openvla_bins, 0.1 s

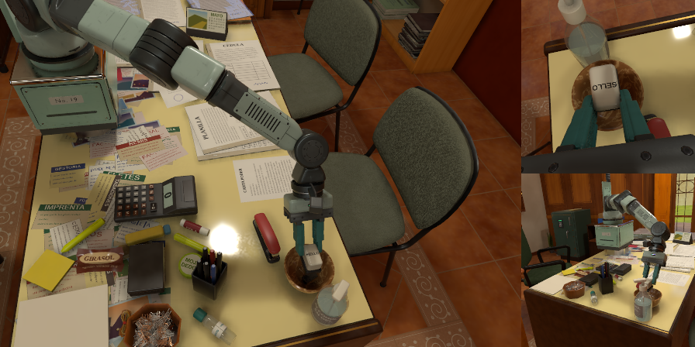R 106 162 808, 5 96 28, -97 11 -22, 31. Camera 821, 10 -61 -78

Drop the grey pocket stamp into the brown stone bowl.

128 128 128 128 128 128 0
